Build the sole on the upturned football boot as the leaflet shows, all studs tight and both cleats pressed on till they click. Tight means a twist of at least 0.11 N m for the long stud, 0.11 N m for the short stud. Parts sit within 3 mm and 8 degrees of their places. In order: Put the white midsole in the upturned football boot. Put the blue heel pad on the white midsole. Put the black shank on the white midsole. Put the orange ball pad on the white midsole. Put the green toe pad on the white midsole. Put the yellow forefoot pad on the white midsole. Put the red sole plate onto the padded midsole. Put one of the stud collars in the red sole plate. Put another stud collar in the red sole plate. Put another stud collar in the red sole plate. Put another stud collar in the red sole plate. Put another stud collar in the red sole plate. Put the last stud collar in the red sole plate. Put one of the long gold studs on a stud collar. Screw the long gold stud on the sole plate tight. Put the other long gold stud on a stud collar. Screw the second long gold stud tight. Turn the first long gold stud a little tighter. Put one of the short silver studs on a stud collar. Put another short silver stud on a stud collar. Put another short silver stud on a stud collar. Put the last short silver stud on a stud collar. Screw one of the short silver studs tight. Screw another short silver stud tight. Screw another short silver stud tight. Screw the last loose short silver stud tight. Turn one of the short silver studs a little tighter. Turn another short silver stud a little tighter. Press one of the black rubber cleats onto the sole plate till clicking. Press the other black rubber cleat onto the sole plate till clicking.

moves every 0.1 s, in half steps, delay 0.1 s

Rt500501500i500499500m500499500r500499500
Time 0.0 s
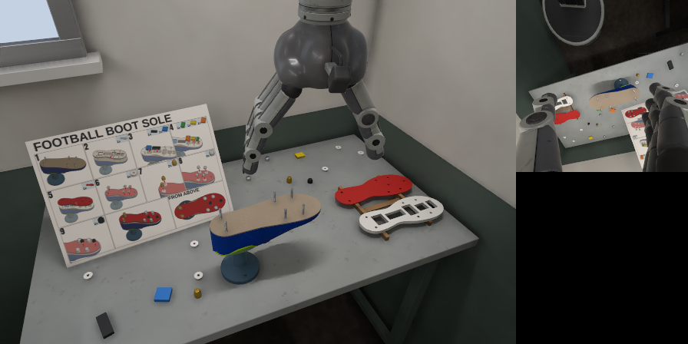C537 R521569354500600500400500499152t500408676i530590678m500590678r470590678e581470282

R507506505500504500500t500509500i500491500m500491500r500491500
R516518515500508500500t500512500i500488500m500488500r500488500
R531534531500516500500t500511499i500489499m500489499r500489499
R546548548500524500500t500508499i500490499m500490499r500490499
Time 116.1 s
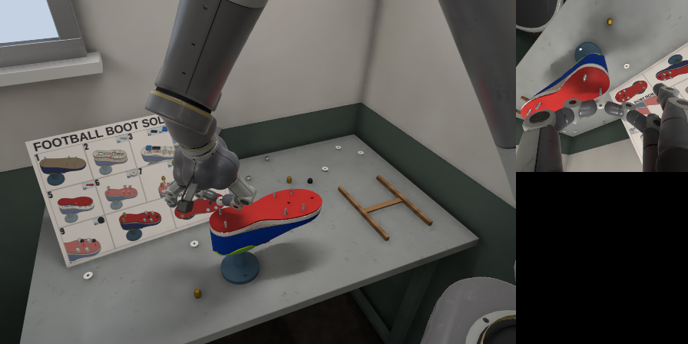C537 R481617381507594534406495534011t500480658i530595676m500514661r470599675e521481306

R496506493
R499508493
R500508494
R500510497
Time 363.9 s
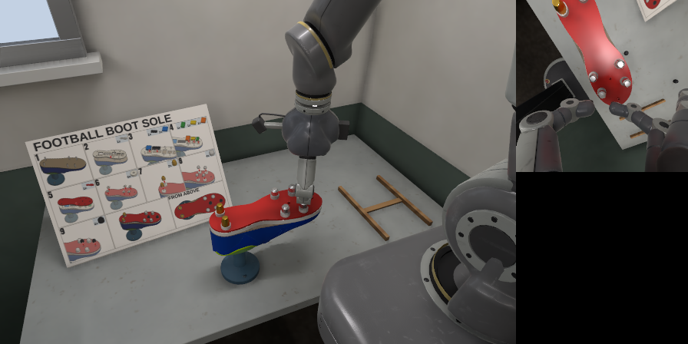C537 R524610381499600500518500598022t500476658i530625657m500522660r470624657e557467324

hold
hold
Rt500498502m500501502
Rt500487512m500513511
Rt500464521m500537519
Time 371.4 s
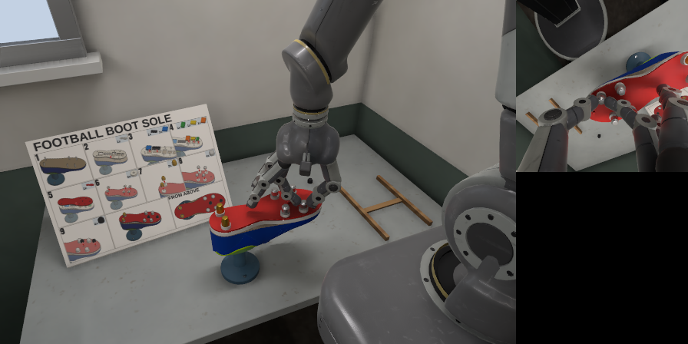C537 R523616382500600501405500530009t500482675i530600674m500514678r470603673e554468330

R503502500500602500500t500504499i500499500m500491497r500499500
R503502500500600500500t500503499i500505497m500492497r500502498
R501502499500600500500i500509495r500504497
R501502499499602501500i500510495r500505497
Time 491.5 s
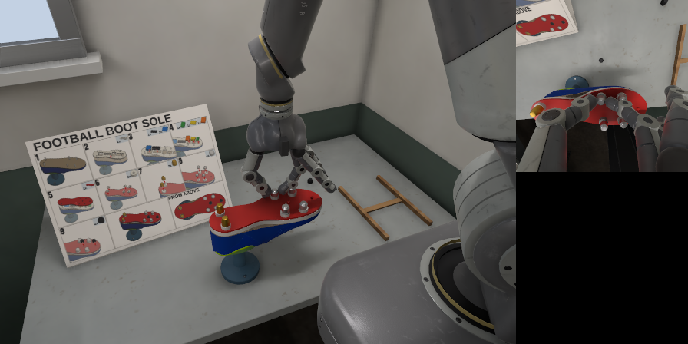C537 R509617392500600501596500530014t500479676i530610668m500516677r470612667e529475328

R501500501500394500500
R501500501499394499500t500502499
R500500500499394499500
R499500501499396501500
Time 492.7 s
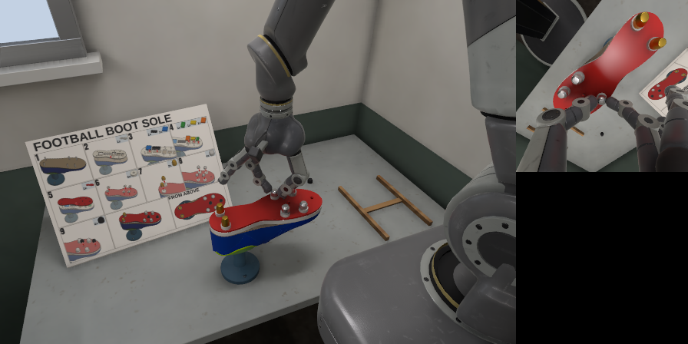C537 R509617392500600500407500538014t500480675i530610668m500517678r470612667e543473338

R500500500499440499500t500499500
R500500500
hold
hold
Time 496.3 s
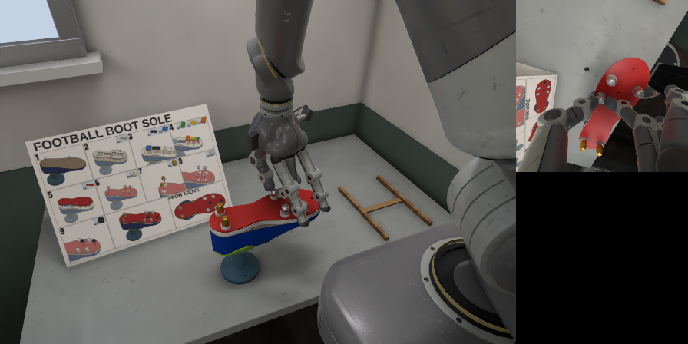C537 R509617392500600500565500424009t500482675i530610668m500514677r470610668e519479322

R501504501500520500500
R500504500
hold
R500500500500500500500
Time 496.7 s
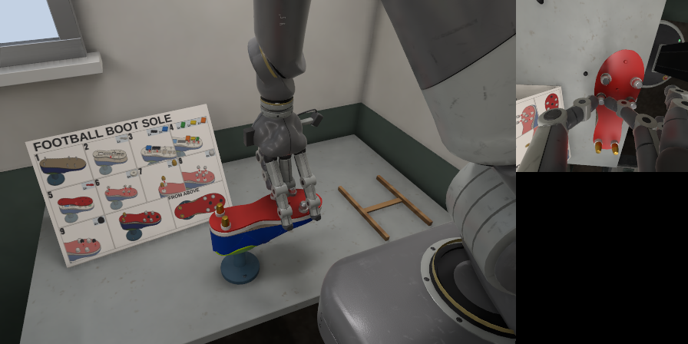C537 R509617392500600500541500409009t500482675i530610668m500514677r470610668e516480320

hold
hold
hold
R500500500500500500500
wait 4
Rt500502499m500498499
Rt500499500m500501500
Rt500498500m500502500
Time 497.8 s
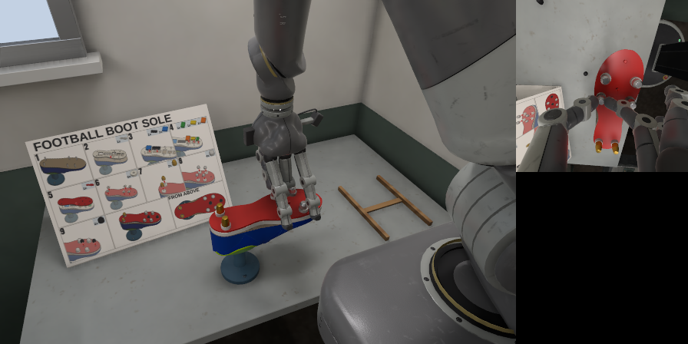C537 R509617392500600500541501409010t500482675i530610668m500514677r470610668e516480320

Rt500497500m500502500
Rt500498500
hold
R500492500500496500500i500503498m500502500r500503498
R500480500499490499500i500508494m500503500r500508494
R502476496499462499500i500511492m500503501r500511492
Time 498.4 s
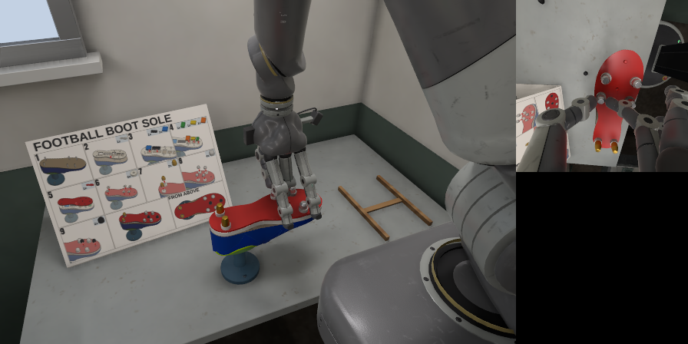C537 R509616392500600500542500409014t500479675i530611668m500516677r470611668e516480319

R502484493500426500500t500499501i500510492r500510492
R505492490500404500500i500507494r500507494
R503496489500398500500
R504498486500398500500i500505496r500505496
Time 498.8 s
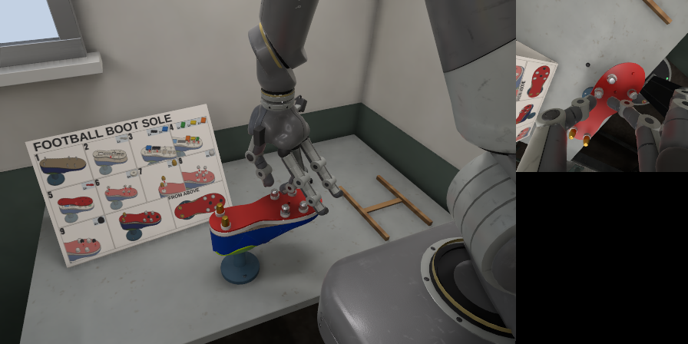C537 R510613391500600500580500440017t500479676i530621660m500519678r470621661e525475320

R504500486500398500500
R505500488500400500500i500504497r500504496
R505500488500400500500i500501499r500501499
R505500488500398500500
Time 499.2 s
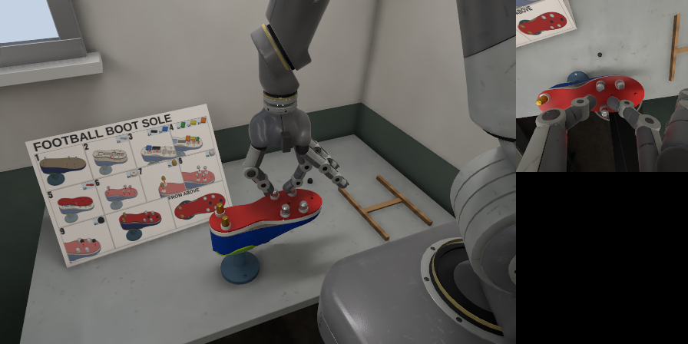C537 R511612387500600501597500524018t500478676i530626656m500519678r470624657e534472323

R505500488499398499500
R503500489499398499500
R502500487499398501500i500502498
R502500487499400501500
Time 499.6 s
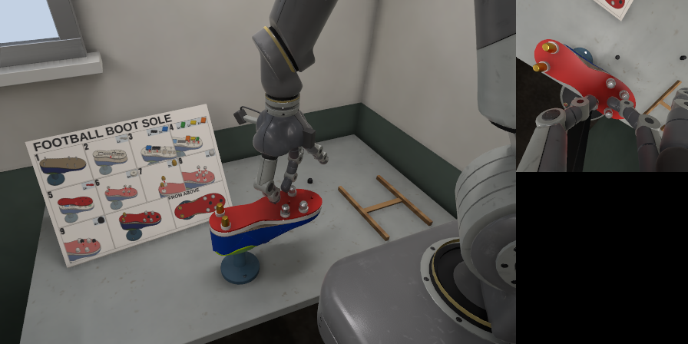C537 R512612385500600500551500586018t500478676i530623659m500519678r470625657e540470325

R505500488500400500500
R504500486500398500500i500503497
R504500486500398500500
R505500488500398500500
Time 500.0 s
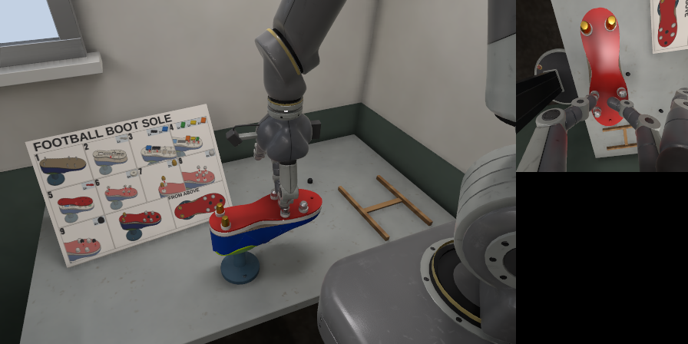C537 R512613381500600500476500597018t500478676i530622659m500519678r470625657e545469326

R505500488500398500500
R505506488499406499500
R505512490499416499500
R503516494500442500500
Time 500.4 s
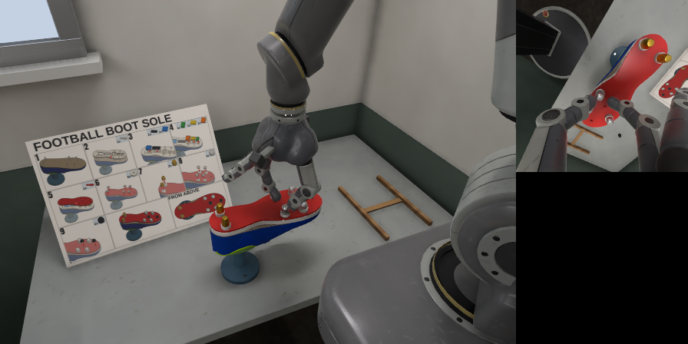C537 R513613379500600500416500555018t500478676i530622659m500519678r470625657e548468326

R503520497500476500500
R503516500
hold
R500500500
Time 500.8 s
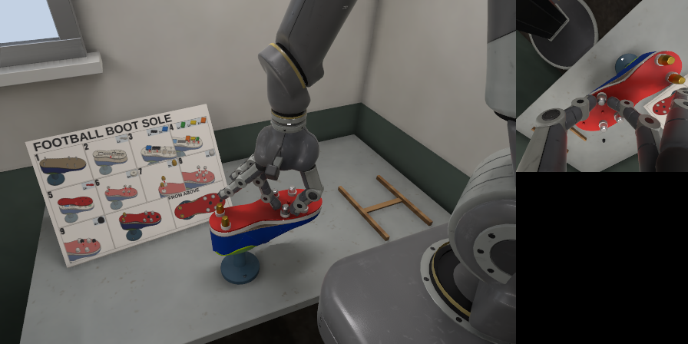C537 R514617378500600500408500538018t500478676i530622659m500519678r470625657e546469328

hold
Rt500502500i500502498m500499500
Rt500506500m500495500
hold
Rt500501500i500503497m500495500
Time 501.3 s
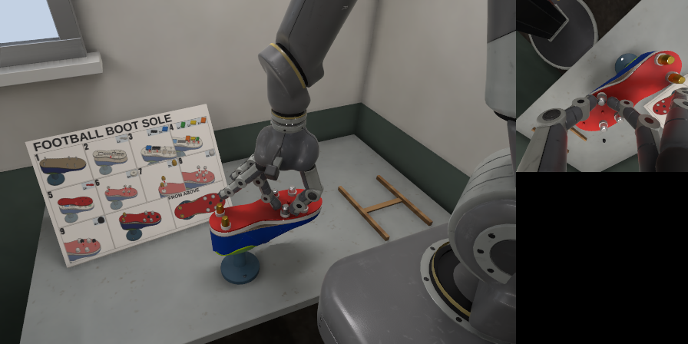C537 R514617378500600500408500539017t500479676i530622660m500519678r470625657e546469328

Rt500503498m500496498
Rt500507497i500501499m500491496r500496503
Rt500511496i500497503m500486494r500493506
R500500500500502500500t500511496i500493505m500486494r500493506
R500500500500504500500t500511496i500492506r500492506
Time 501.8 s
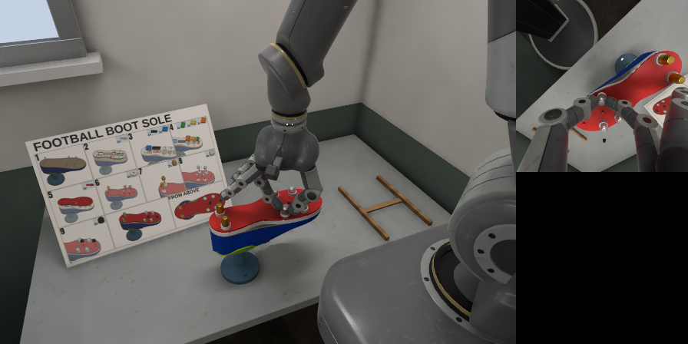C537 R514617378500600500408500539011t500481676i530619662m500515678r470620661e546469328

R499500501500512500500i500492506r500492506
R500500503500526500500i500492505r500492506
R501500501500552500500i500493505r500492505e490500492
R500500500500580500500r500492505
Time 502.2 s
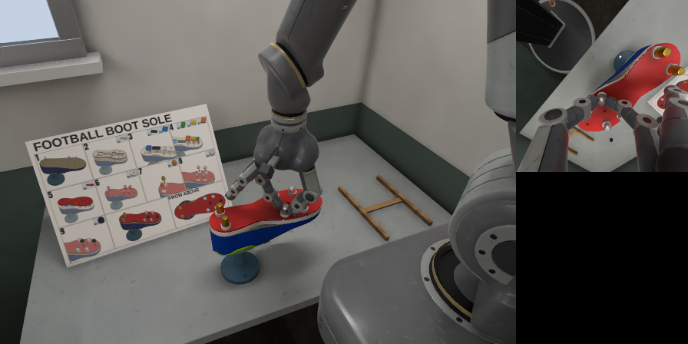C537 R514617378500600500415500553011t500482676i530608670m500515678r470611668e546469328

R500500500500596500500i500496502r500492505
R501498501500602500500i500501499r500492504
R501498501500602500500
R501500501500600500500i500498501r500496502
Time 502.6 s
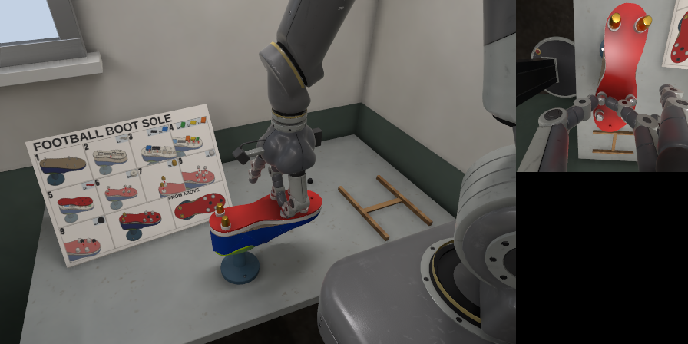C537 R514617378500600500472500596010t500482676i530605672m500515678r470601674e544469326

R501500501500602500500r500495502
R503498500501604499500
R503500500501606499500i500496502e485502484
R501500499501606501500
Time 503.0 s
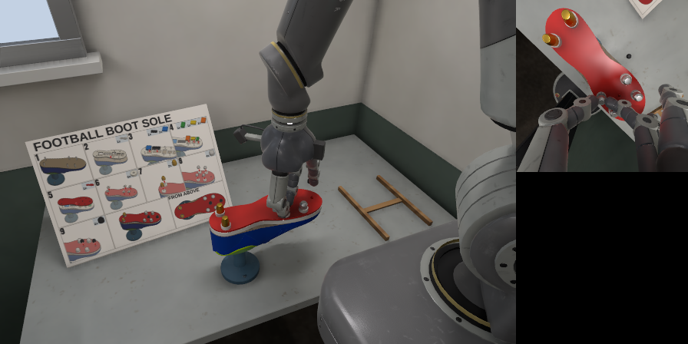C537 R514617379500600500549500587010t500482676i530603673m500515677r470595676e542470324

R501500499500606500500
R501500499500606500500i500497501
R500500500501606499500e473504482
R501500499500606500500
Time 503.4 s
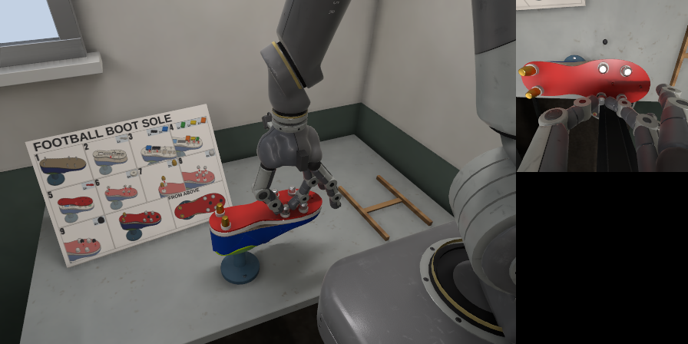C537 R514617379500600500597500524010t500482676i530599675m500515677r470595676e538470321

R500500497500606500500i500496501
R499500499500606500500
R500502500500606500500
R499502499500606500500
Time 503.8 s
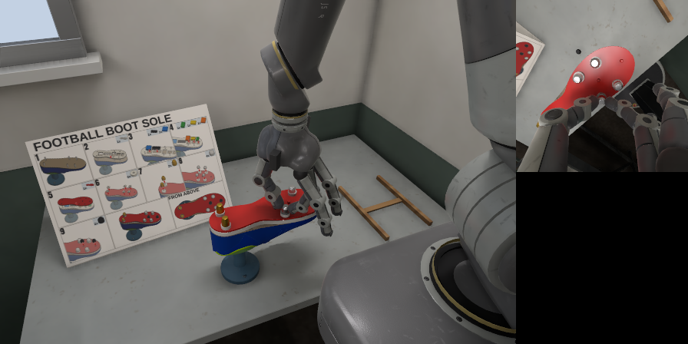C537 R514617378500600500584500445010t500482676i530594676m500515677r470595676e532472317

R499500499499588499500
R501500499500546500500
R501502499500514500500
hold
